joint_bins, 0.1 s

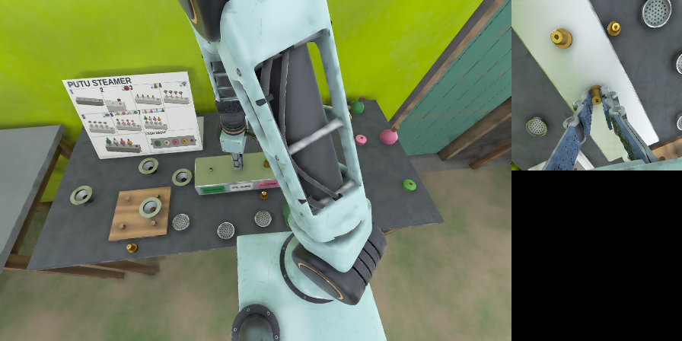R joints -45 28 -23 127 23 29 107, 372 158 920, 0 0 -100, -98 22 0, 17. Torso joints 412. Base. Head -4 60. Camera -16 129 1531, 50 -4 -87, -8 -100 0

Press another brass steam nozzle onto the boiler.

128 128 128 128 128 128 128 14 128 128 128 128 128 128
